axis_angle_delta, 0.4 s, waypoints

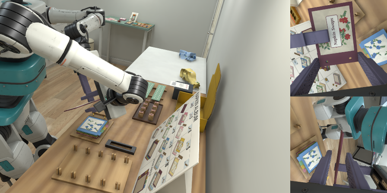R 365 -277 204, -54 61 -58, -38 43 82, 34. L 398 -220 197, 38 -44 -81, -53 62 -58, 92. Base. Camera 426 -960 620, 18 86 -47, 98 -12 14

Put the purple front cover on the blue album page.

right position: 1.4 -2.9 2.2; rotation: -0.53 -0.71 0.46 2.1
left position: -0.5 4.4 -3.4; rotation: 0.41 0.69 0.59 13.6; gripper: 8.6
base: 0.0 0.0 0.0
